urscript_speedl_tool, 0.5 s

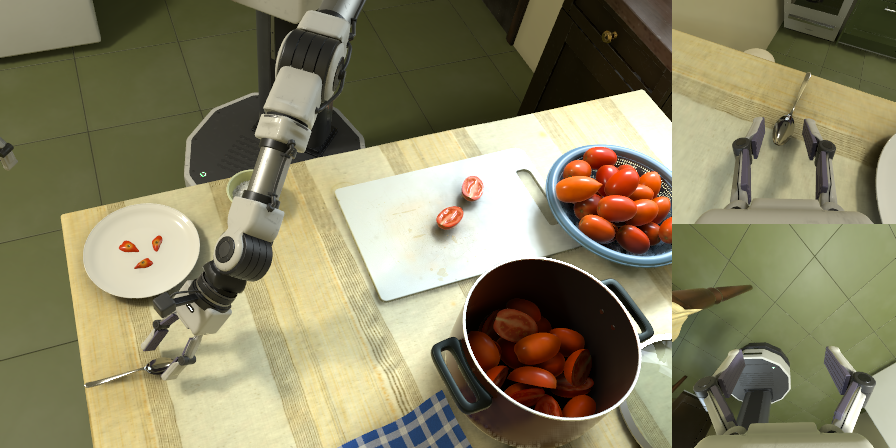R -588 974 823, 0 100 0, -90 0 43, 96. L -203 968 424, -57 68 -46, -63 0 78, 49. Camera 1001, 6 81 58, 100 -7 0

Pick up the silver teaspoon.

speedl(in_tool([0.000, 0.000, 0.000, 0.00, 0.00, 0.00]), a=5) # right
rq_move(0) # right
speedl(in_tool([-0.013, -0.002, 0.013, 0.00, 0.00, 0.00]), a=5) # left
rq_move(124) # left
